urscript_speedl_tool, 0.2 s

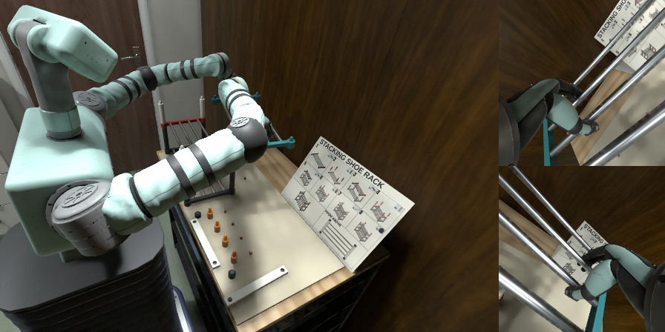R 63 465 779, 0 100 0, 97 0 26, 43, tips 13 12 104, 20 69 105, 6 65 105. L 1 463 1008, 0 100 0, -96 0 -27, 44, tips 12 -10 105, 20 -68 106, 5 -66 105. Base. Camera 783, 4 60 80, 100 -7 0

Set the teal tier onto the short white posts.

speedl(in_tool([-0.004, 0.014, 0.006, 0.01, 0.01, 0.00]), a=5) # right
rq_move(167) # right
set_thumb([0.000, 0.000, 0.000]) # right
set_index([0.000, 0.000, 0.000]) # right
set_middle([0.000, 0.000, 0.000]) # right
speedl(in_tool([0.005, -0.013, 0.003, -0.01, -0.01, 0.00]), a=5) # left
rq_move(162) # left
set_thumb([0.007, 0.002, -0.002]) # left
set_index([0.000, 0.000, 0.000]) # left
set_middle([0.000, 0.000, 0.000]) # left
set_base([-0.048, 0.023, 0.07])
